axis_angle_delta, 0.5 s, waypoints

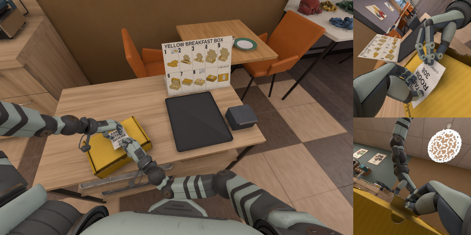R 372 260 845, 46 81 -36, 43 15 89, 0, tips 13 33 104, 18 41 105, 4 44 105, -10 43 102. L 420 309 833, 2 -3 -100, -67 74 -4, 27, tips 13 -19 105, 18 -59 105, 4 -59 105, -11 -59 102. Base. Head 4 55. Camera 125 8 1429, 57 4 -82, 7 -100 0

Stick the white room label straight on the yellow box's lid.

right position: 0.0 0.0 0.0; rotation: -0.32 0.94 -0.11 0.3; thumb: 0.3 0.7 -0.3; index: -0.1 -0.5 -0.1; middle: 0.0 -0.2 -0.1; ring: 0.0 0.0 0.0
left position: -0.1 0.1 -0.6; rotation: 0.49 0.78 0.39 0.1; gripper: 2.5; thumb: 0.0 -0.1 0.0; index: 0.0 0.0 0.0; middle: 0.0 0.0 0.0; ring: 0.0 0.0 0.0
base: 0.0 0.0 0.0
head: -0.1 0.0
